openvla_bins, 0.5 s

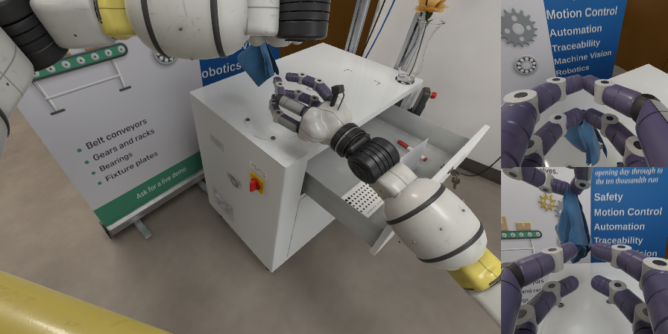R 102 -234 793, -55 -65 52, 83 -40 39, 20, tips 30 -23 235, 29 22 234, -29 23 235, -29 -22 234. L 34 -391 716, -14 -42 89, 99 -11 11, 0, tips 29 7 236, 29 -12 236, -29 -13 236, -29 11 235. Camera 1396, 0 -70 -71

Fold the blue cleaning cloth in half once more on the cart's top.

125 119 136 128 116 116 25 128 128 128 128 128 128 128 128 128 128 128 128 128 128 128 128 128 128 0 128 128 128 128 128 128 128 128 128 128 128 128
